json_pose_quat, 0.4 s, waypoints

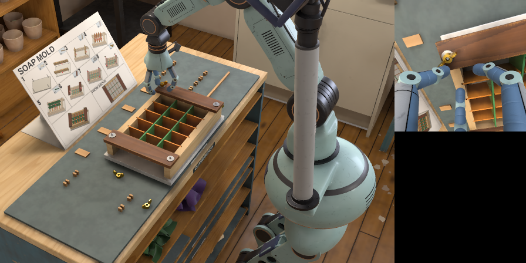R 499 -13 116, -1 -1 -100, -73 69 0, 44, tips 0 -27 146, 28 16 146, -27 16 147. Base. Camera -286 1176 1168, 35 -66 -66, -88 -48 1
{"arm": {"position": [0.499, -0.013, 0.116], "rotation": [0.005, 0.395, -0.919, 0.003], "gripper": 0.044, "thumb": [0.000, -0.027, 0.146], "index": [0.028, 0.016, 0.146], "middle": [-0.027, 0.016, 0.147]}, "base": [0.000, 0.000, 0.000]}

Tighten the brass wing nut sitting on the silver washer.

{"arm": {"position": [0.496, -0.042, 0.116], "rotation": [0.004, 0.396, -0.918, 0.003], "gripper": 0.048, "thumb": [0.000, -0.033, 0.146], "middle": [-0.027, 0.015, 0.147]}}
